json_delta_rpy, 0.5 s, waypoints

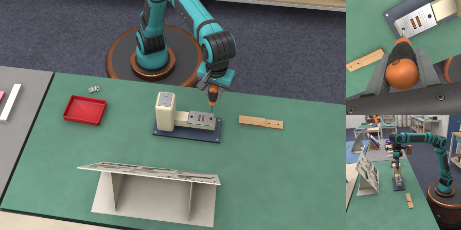R 726 360 241, 0 0 -100, -25 -97 0, 33. Camera 1518 351 1295, -54 -9 -83, -14 99 -2

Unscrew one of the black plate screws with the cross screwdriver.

{"arm": {"position": {"x": 0.1, "y": 1.7, "z": 8.6}, "rotation": {"roll": -0.2, "pitch": 0.0, "yaw": 29.4}, "grip": 0.22}}
